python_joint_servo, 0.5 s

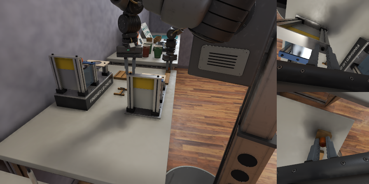R joints 86 60 -124 75 -53 6 -29, 474 -570 837, 0 -1 -100, -68 -74 0, 17. L joints 109 10 -111 120 -66 8 135, 419 79 1029, 0 0 -100, 89 45 0, 20. Torso joints 805. Base. Camera 14 666 1301, 46 -75 -47, -85 -53 1
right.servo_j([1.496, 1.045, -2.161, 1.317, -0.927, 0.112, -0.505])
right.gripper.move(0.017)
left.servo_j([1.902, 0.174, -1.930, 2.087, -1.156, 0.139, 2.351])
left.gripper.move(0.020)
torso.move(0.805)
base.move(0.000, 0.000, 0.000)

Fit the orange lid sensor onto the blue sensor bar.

right.gripper.move(0.000)
left.servo_j([1.878, 0.181, -1.900, 2.083, -1.191, 0.133, 2.787])
left.gripper.move(0.000)
